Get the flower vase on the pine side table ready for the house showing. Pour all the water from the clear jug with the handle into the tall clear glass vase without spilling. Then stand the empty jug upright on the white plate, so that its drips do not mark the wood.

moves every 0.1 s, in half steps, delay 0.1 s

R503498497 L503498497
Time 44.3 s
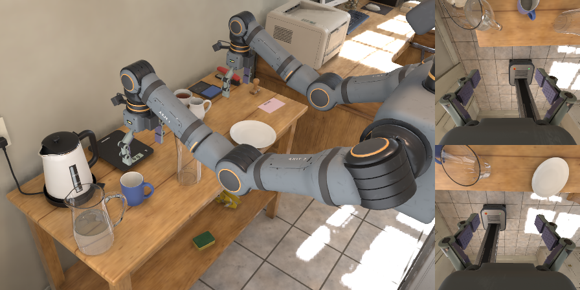C538 R525679549500600500560500580106e587649503 L460679463500600500560500580106e522650416

R503500497 L503500497
R503508497e497504503 L503508497e497504503
R502520498e497516503 L502520500e497516503
R502534498e497530503 L502532500e497528503
R502544500e497540503 L502544500e497540503
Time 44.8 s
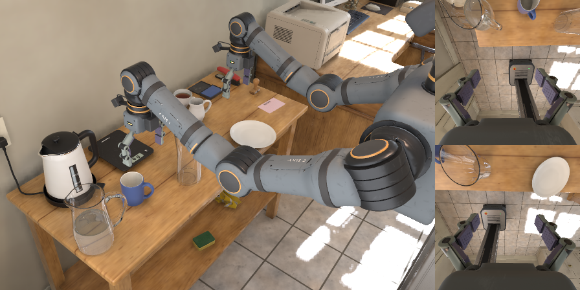C538 R525680549500600500560500580106e587651503 L460681462500600500560500580106e522651416

R502556500e498548502 L502556498e498548500
R503566497e500554500 L503566497e500554500
R503562497e500552500 L503562497e500552500
R503556497e498548500 L503556497e498548502
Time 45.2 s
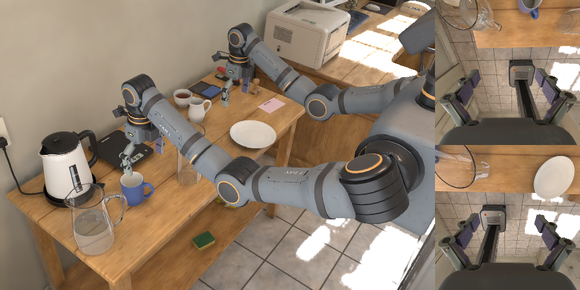C538 R525689549500600500560500580106e587659503 L460690463500600500560500580106e522660416

R502550498e497546503 L504550499e498546502
R502550498e497546503 L502550500e497546503
R502552498e497548503 L502552500e497548503
R502552500e498550502 L502554498e496550501
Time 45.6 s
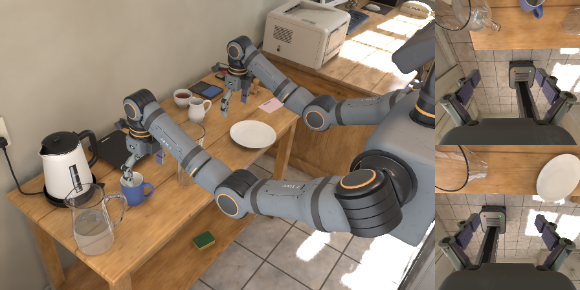C538 R525699549500600500560500580106e587669503 L460699463500600500560500580106e522669416

R504554499e498550502 L503554497e498552500
R503550497e498548502 L503552497e498550500
R503550497e498548502 L503550497e498548502
R502552498e498548500 L502550498e497548503
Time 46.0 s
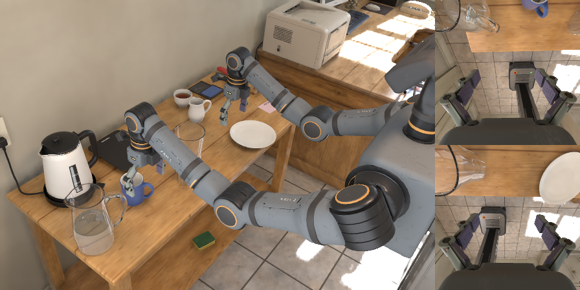C538 R525709549500600500560500580106e587678503 L460709463500600500560500580106e522678416

R502552498e497550503 L502552498e497548503
R502554498e497550503 L502554500e497550503
R502554500e498550502 L502554500e498550502
R504552499e498550502 L504552499e498550502
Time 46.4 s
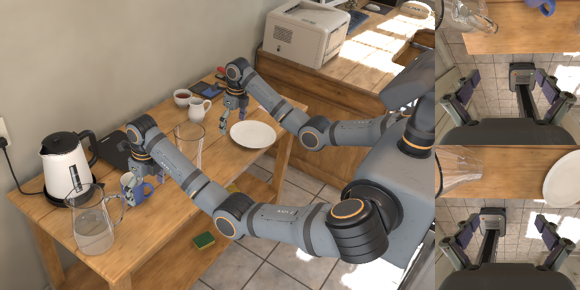C538 R525718549500600500560500580106e587687503 L460718463500600500560500580106e522688416

R504552499e498550502 L503552497e498550500
R503552497e498550500 L503552497e498550500
R502552498e498548500 L502550498e498548500
R502544498e497544503 L502544498e497544503
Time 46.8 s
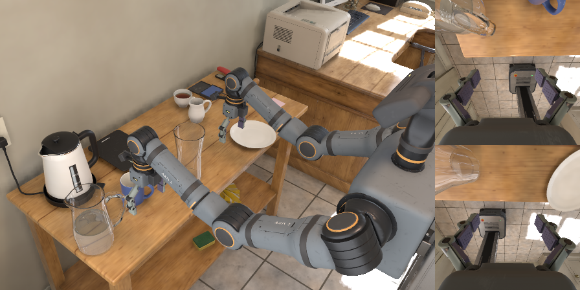C538 R525727549500600500560500580106e587697503 L460728463500600500560500580106e522697416

R502532498e495536503 L502532498e495536503
R502518498e497522503 L502518500e497522503
L502506500
hold
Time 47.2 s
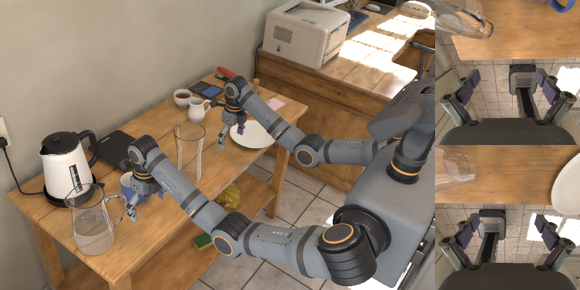C538 R525734549500600500560500580106e587704503 L460734463500600500560500580106e522704416

L503500497
hold
hold
hold
R504498499 L496500499507500505500
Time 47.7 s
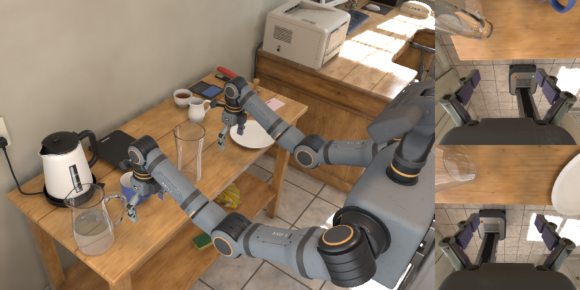C538 R525734549500600500560500580106e587705503 L460734463500600500560500580106e522705416

L489500498514500509500
L480498492524502515500
L476496485531504520500
L476492474536504525500
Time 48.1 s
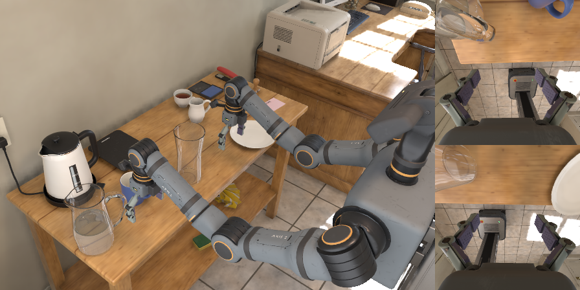C538 R525734549500600500560500580106e587705503 L459734463496600507560497580106e522708414

L479488468536506527500
R502498498 L481484461537506529500
L482482457535506529500
L482482455531506532500
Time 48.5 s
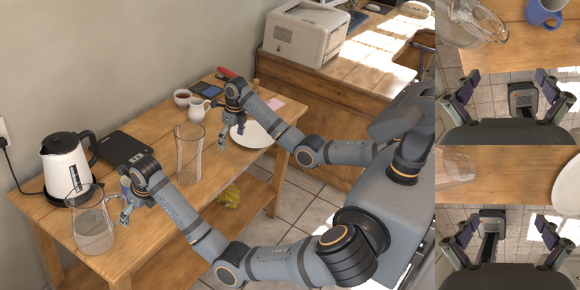C538 R525734549500600500560500580106e587705503 L454733458482594527564490576106e524718402

L480482453530506534500
L477484452528506537500
L477484450528506537500
L475484452528506537500
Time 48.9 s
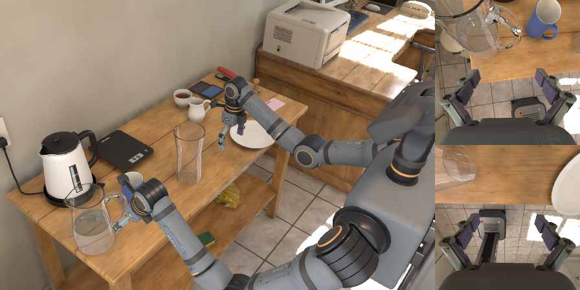C538 R525734549500600500560500580106e587704503 L451730450465583544568490572106e526725383

L474482456528508537500
L474484463526508537500
L472486467526508537500
L473490471526508537500
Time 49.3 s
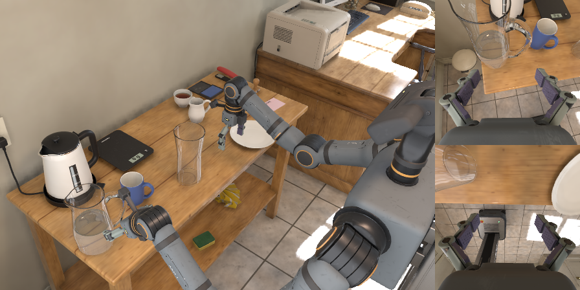C538 R525734549500600500560500580106e587704503 L446728443451565558573494568106e528725360

L474492475528508537500
L476494483530506534500
L477496489532504534500
L480498492534500534500
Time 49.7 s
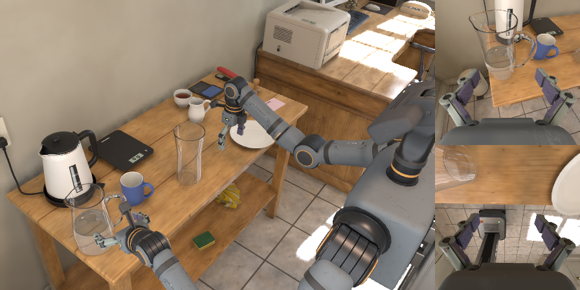C538 R525734549500600500560500580106e587704503 L441726439443544570577499564106e532722346

L485500495533496532500
L489502494528492527500
L493502495523490520500
hold
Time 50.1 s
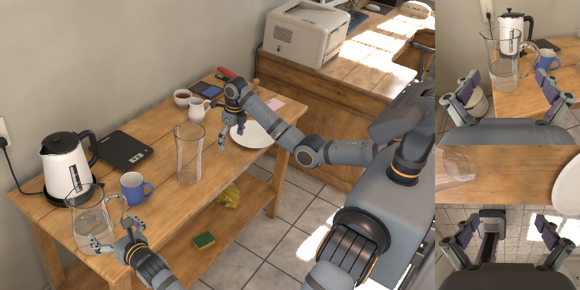C538 R525734549500600500560500580106e587704503 L438727438437520575577500564106e536724343

hold
L504498499502498502500
hold
hold
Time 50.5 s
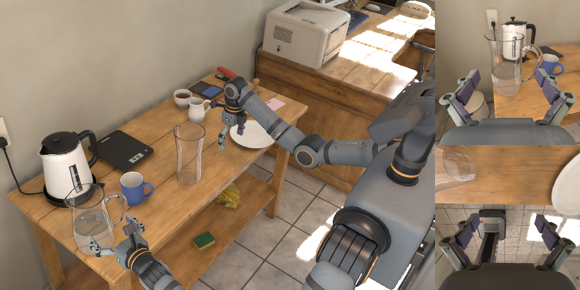C538 R525734549500600500560500580106e587704503 L437727437434512574574500567106e538726344

hold
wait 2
L504494499
L506494501
hold
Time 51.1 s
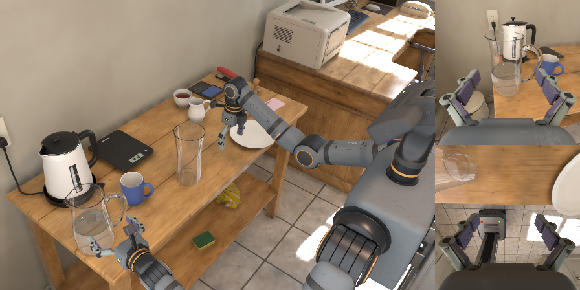C538 R525734549500600500560500580106e587704503 L437727437434512574574500567106e538726344

hold
hold
L479502519
L457508540
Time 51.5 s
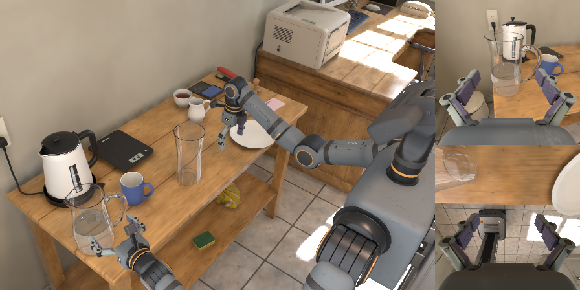C538 R525734549500600500560500580106e587704503 L437727438434512574574500567106e539726344

L439514560
L437516569
L441514568
L446508565
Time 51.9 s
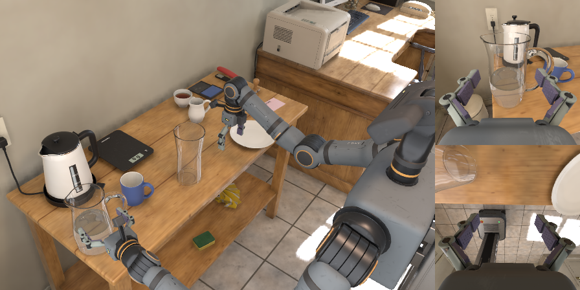C538 R525734549500600500560500580106e587704503 L427729447434512574574500567106e535730359

L453504557
L459502548
L469500537
L477496527
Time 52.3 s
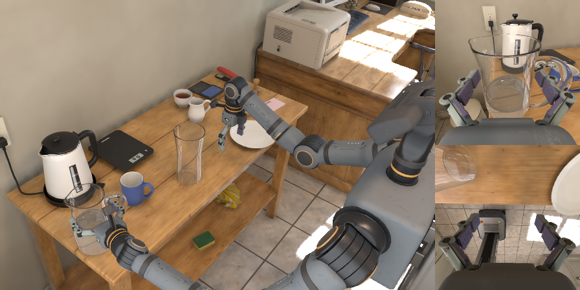C538 R525734549500600500560500580106e587705503 L419731457434511574575500567106e529729375

L485496517
L492496510
hold
hold
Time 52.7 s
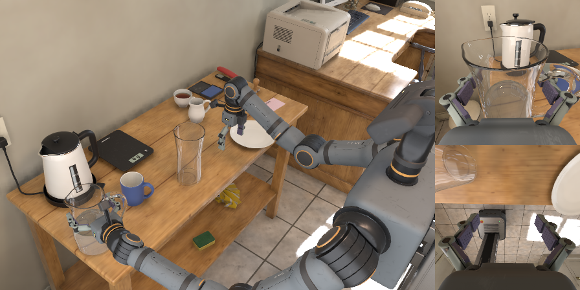C538 R525734549500600500560500580106e587705503 L416731460434512574574500567106e527727380

L502496500
L502496500500500500460
L502496500500500500460
L504496499500500500460
hold
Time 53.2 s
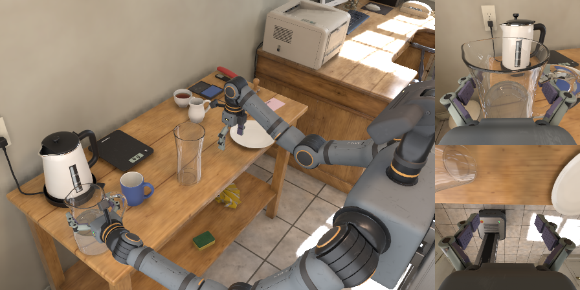C538 R525734549500600500560500580106e587705503 L416731460434512574574500567102e526726381

L504496501500500500460
L504496501500500500490
L504496501500500500490
L504496501500500500490
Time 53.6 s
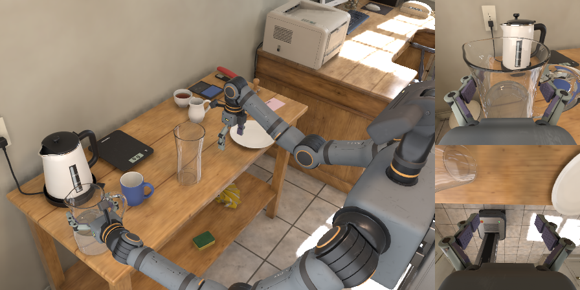C538 R525734549500600500560500580106e587705503 L416731460433512574574500567100e526726380

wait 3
L504490501
L504482501
L504462501
L504442501
L504426501
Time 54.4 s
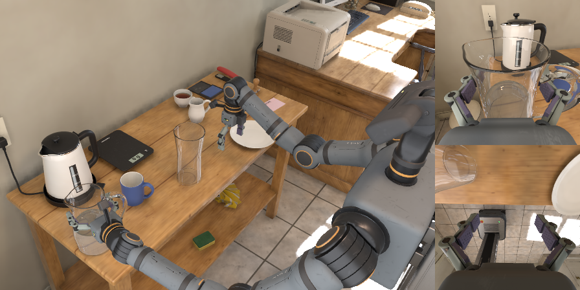C538 R525734549500600500560500580106e587705503 L416731460433513574574500567100e527727380

L506426501
L508444498
hold
hold
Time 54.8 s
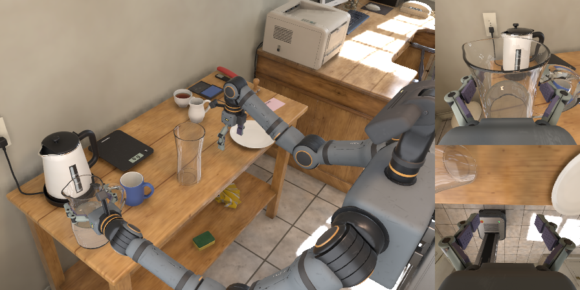C538 R525734549500600500560500580106e587705503 L416721460433513574574500567100e525725379

hold
hold
hold
L508486498
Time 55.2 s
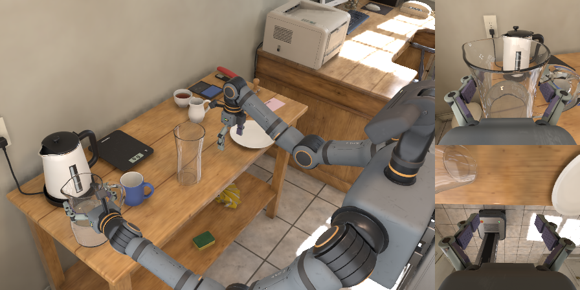C538 R525734549500600500560500580106e587705503 L415720460433512574574500567100e525725379

R506498499501498504500 L508488500500502500500
R499500496501492514500 L515488503500506500500
R492504491500484527500 L526488507500514500500
R494502483497476535500 L544486513500524500500
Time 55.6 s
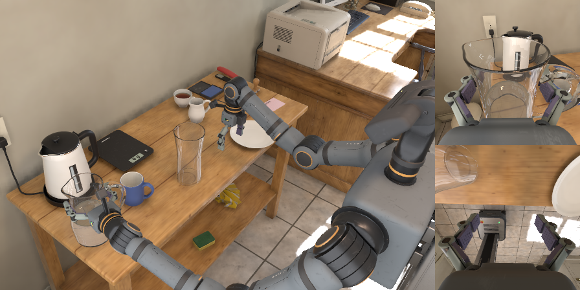C538 R524734549498600500559501581106e587706503 L416720460434512574575500566100e525725379

R502500471494470538500 L559486518500532500500
R510494459493466536500 L568484522500538500500
R514490450493464532500 L571486528500540500500
R514488444492462530500 L572486530500540500500
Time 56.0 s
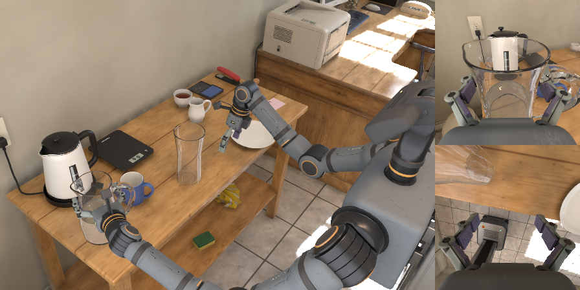C538 R523735545478597496544513589106e594715502 L423720463447512584585500553100e525725376

R514486440492460528500 L572488530500540500500
R511486436491458526500 L574488529500540500500
R506486435491458526500 L576488529500540500500
R500486434490460529500 L578490530500542500500
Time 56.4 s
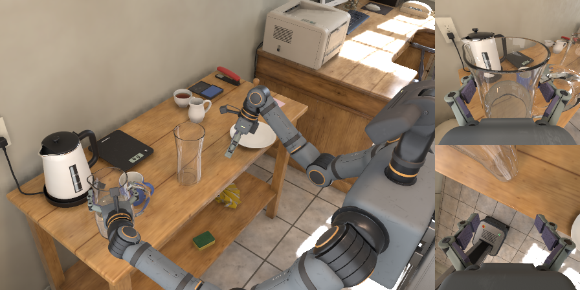C538 R524733535464592486520522596106e601722500 L435719468468512594595499532100e525725376

R492486434490462531500 L577492533500542500500
R486486435491462533500 L573496533500542500500
R482488434491464535500 L569496534500540500500
R478488435492466537500 L566500533498540500500
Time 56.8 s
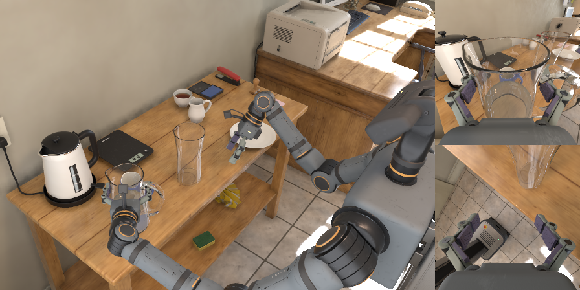C538 R523731524453584473493527596106e605726498 L446719473491511599600500509100e524724379

R476488436492468539500 L564500531498540500500
R472488438490472541500 L562502530498540500500
R470486439491474543500 L555504527500540500500
R467488442491476543500 L549506526500540500500
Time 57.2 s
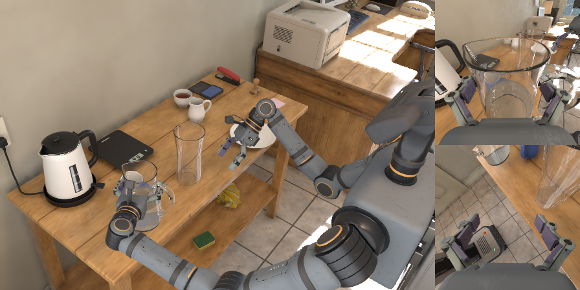C538 R518730514443572460469527591106e608730494 L456721479514512598599500486100e522721386

R463488442491478545500 L540508524500538500500
R460492445491482545500 L533510521498530500500
R456492448490484547500 L527512519498518500500
R453490451490488549500 L519514512498508500500
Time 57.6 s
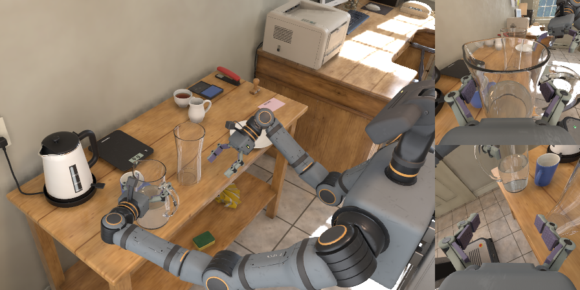C538 R511729504433554448451521585106e609732489 L462724483535511593593500464100e517713395

R447488454490492549500 L513516503
R439490456492500549500 L508512498
R434494461492504547500 L505508497
R442494469495506542500 L505502497
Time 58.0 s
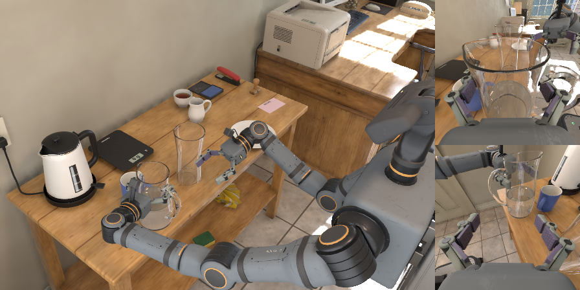C538 R502727496425531442442510581106e607734483 L464729485539511592592500461100e516711398

R454496477497508531500
R475496487498506519500 L508494498498500500500
R490496494
R500496498499502504500
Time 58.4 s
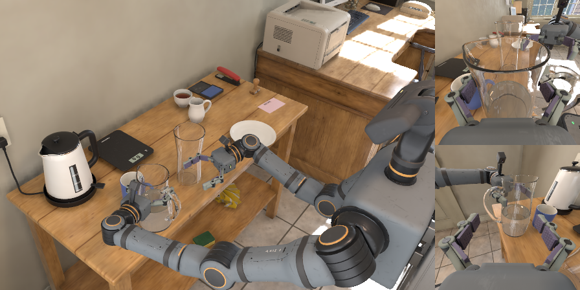C538 R492727492419514444443501582106e605734478 L464730485539512592592500461100e516711398

R504496499
hold
hold
hold
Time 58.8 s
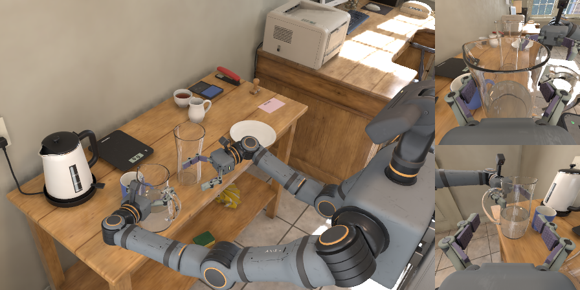C538 R492727492418512444444500583106e605734477 L464730485539512591592500461100e516711398

hold
R508494498 L507488496
R510492498 L509486496
hold
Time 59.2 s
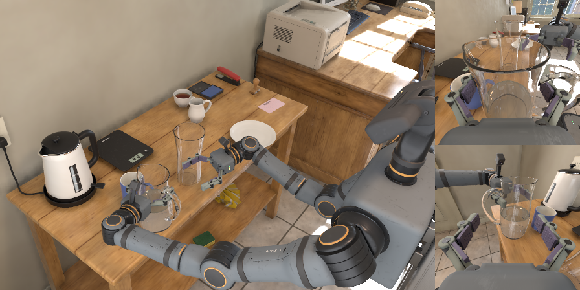C538 R492727492418512444444500583106e605734477 L464730485539512591592500461100e516711398

R508492498
hold
hold
L506494499500500500514
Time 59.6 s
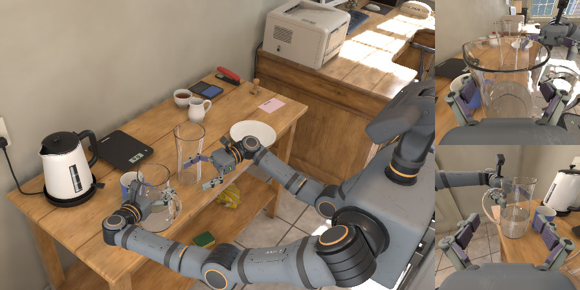C538 R492727492418512444444500583106e605734477 L465730485539512591592500461100e517712398

hold
hold
hold
hold
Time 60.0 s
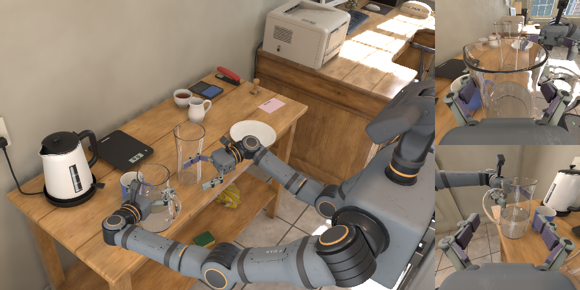C538 R492726492418512444444500583106e605734477 L465730485539511592592501461105e517711398

L503502495
L500506492
L496508480
L491508469
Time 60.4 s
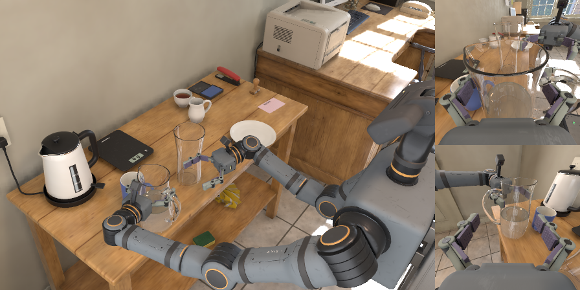C538 R493726492418512444444500583106e605734477 L465730484539511592592501461106e516711398

L486504452
L480498437
L476494415
L476488399500496500500
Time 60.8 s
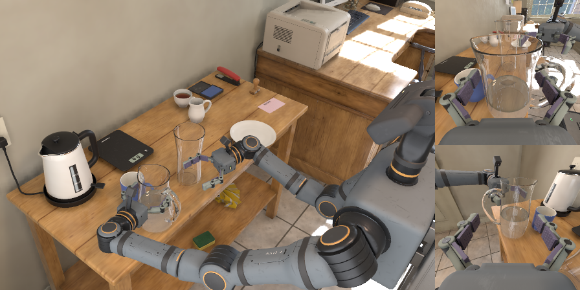C538 R493726492418512444444500583106e605734477 L462731478538512592592500461106e515710395

L486484386500488500500
L500480385500482500500
L512484414500484500500
L514488452
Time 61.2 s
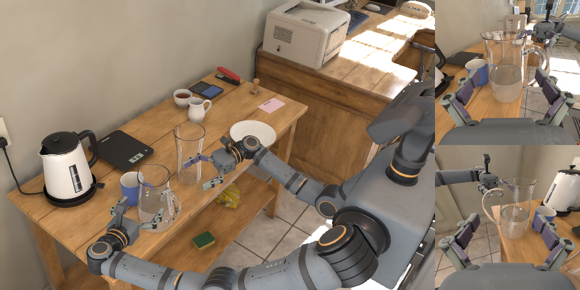C538 R492726492418512444444500583106e605734477 L458729460533512594594500467106e517716380

hold
hold
hold
hold
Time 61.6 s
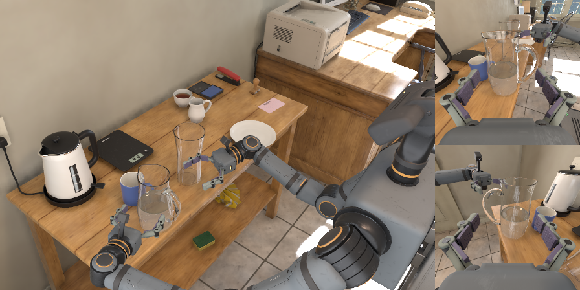C538 R493726492418512444444500583106e605734477 L459728454529512595596500471106e520720372

L504496499
hold
L502498502
L500500502
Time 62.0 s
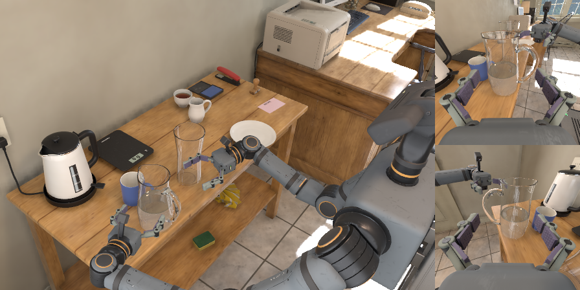C538 R493726492418512444444500583106e605734477 L459728454529512595596500470106e520720372

hold
hold
hold
R478502492
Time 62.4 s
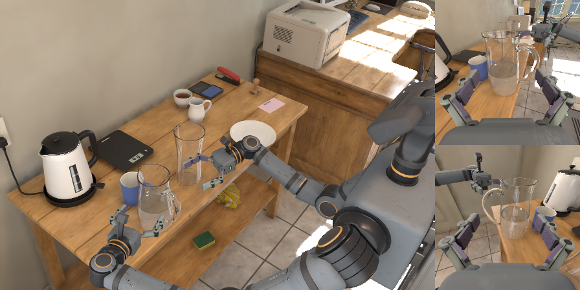C538 R492726492418512444444500583106e605734477 L459728454530512595595500470106e519719373

R452506484500498500500
R429510483500496500500
R421512484500496500500
R423512484500496500500
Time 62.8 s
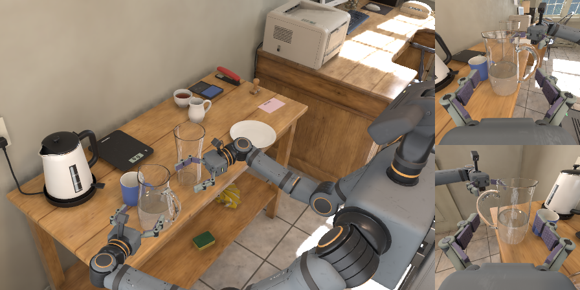C538 R484728489419512443442500582106e600731478 L459728454529512595596500470106e519719373

R426510479 L504496501
R430508468502498500500
R434508461
R442504459
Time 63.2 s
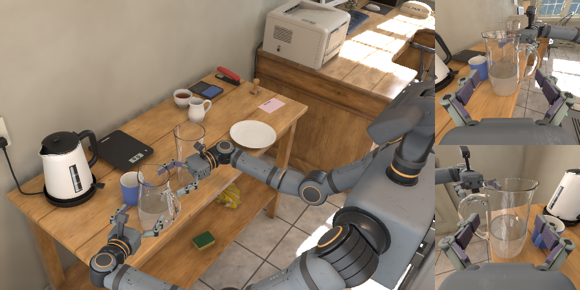C538 R471730486420511441441500580106e590722481 L459728454529512595596500470106e519719373

R451502463
R463500471
R475498477
R484496485
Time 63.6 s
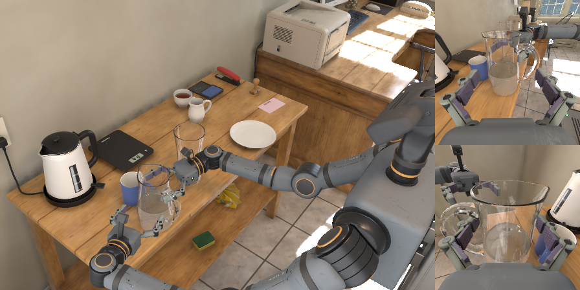C538 R462731480420512441440500580106e583715481 L459728454529512595596500470106e519719373

R492496490
hold
hold
hold
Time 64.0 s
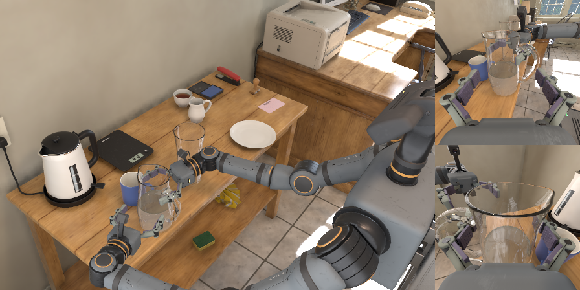C538 R460731478420512441441500581106e581712481 L459728454529512595596500470106e519719373

R504496499500500500460
R504496499500500500460
R504496499500500500460
hold
R504496501500500500460
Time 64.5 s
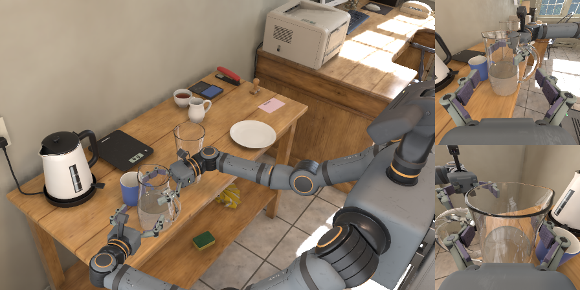C538 R460731478420512441441500581100e580712481 L459728454529512595596500470106e519719373

R504496499500500500490
R504496499500500500490
R504496499500500500490
hold
